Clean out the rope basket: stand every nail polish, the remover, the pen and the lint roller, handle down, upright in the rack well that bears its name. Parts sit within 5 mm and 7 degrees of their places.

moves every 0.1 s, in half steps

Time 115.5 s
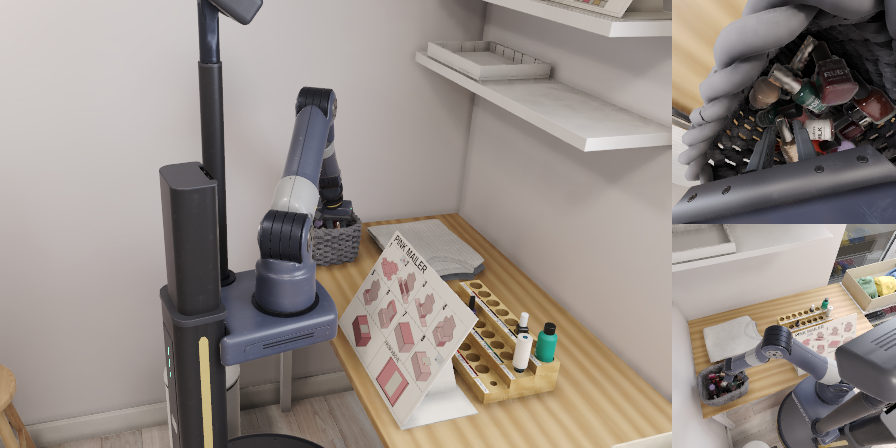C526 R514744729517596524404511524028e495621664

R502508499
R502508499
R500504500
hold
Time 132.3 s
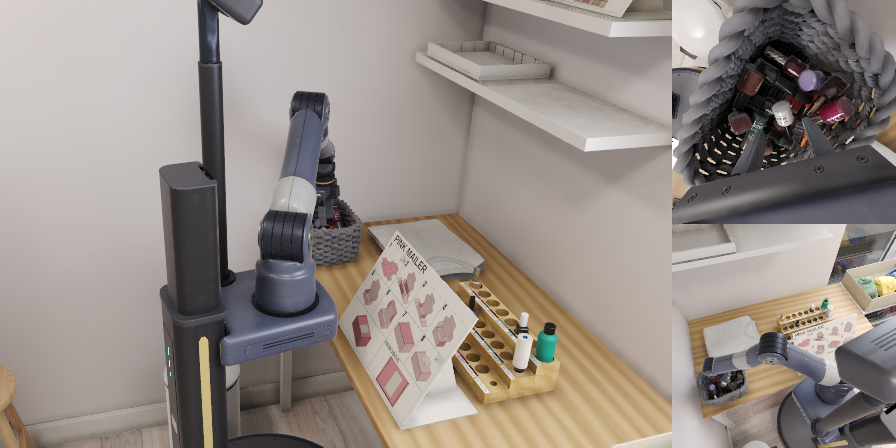C526 R505735735510600502533495594053e490624668

R499510498501500498495
R499510498
R500510500500500500495
R500508500
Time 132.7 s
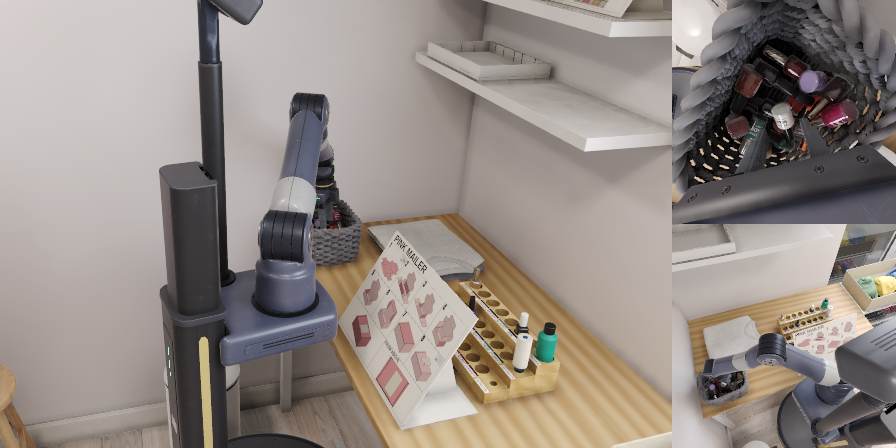C526 R505738735511599502533494594047e490626669

R499510498502500499500
R499510498501500498500
R499510498
R500508500
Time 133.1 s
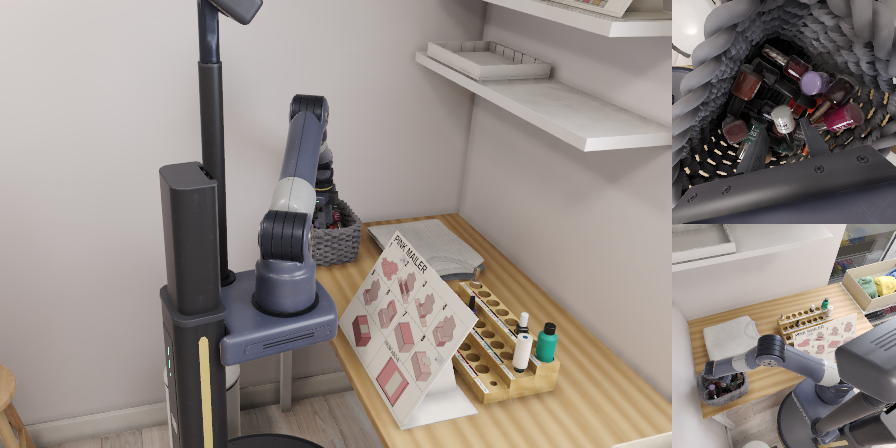C526 R505740736512599502533494594047e490627670

R500508500500500500497
R499510498502500499507
R501510498
R501510498499500498500
